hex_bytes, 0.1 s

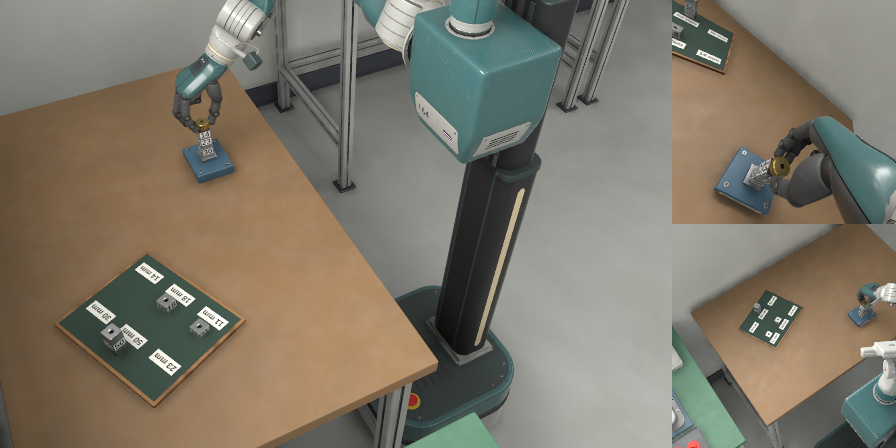R -256 861 1084, -1 100 -1, -89 -1 -45, 21, tips 14 29 124, 24 65 126, 6 65 125, -10 40 65, -21 39 59. Base. Camera 975, 1 73 68, 100 -1 0

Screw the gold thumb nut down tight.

8057FA7F780A814A4DF2B8008008008008008008008008008008017F1800800800800800800
